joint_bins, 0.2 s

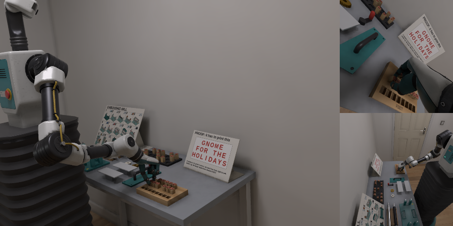R joints -32 29 111 0 -45 26, 283 -389 46, -2 -17 -98, 100 -10 0, 5, tips 16 32 124, 17 60 126, 6 45 62, -10 43 56, -22 42 51. Torso joints 461. Base. Camera -597 -1271 595, 75 63 -20, 63 -77 -8

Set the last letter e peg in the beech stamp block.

128 127 127 128 129 128 10 127 117 131 127 139 132 128 128 128 128 128 128 128 128 128 128 128 128 128
